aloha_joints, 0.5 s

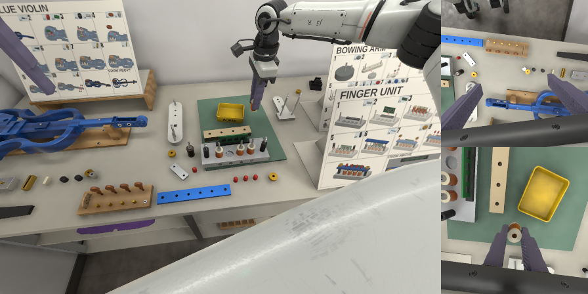R joints 101 45 -109 75 -80 82 -48, 555 -328 114, 1 -1 -100, 97 -25 1, 25. L joints 112 37 -81 81 -75 115 -131, 483 219 346, 0 0 -100, 0 100 0, 128. Torso joints 399. Base. Head -22 53. Camera 139 -28 510, 56 -22 -80, -37 -93 0
[1.957, 0.638, -1.406, 1.406, -1.306, 2.002, -2.288, 1.00, 1.764, 0.787, -1.894, 1.304, -1.400, 1.424, -0.837, 0.19, 0.399, 0.000, 0.000, 0.000, -0.382, 0.925]

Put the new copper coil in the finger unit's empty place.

[1.956, 0.639, -1.406, 1.408, -1.306, 2.000, -2.287, 1.00, 1.870, 0.802, -1.890, 1.718, -1.383, 1.443, -0.451, 0.15, 0.400, 0.000, 0.000, 0.000, -0.382, 0.925]
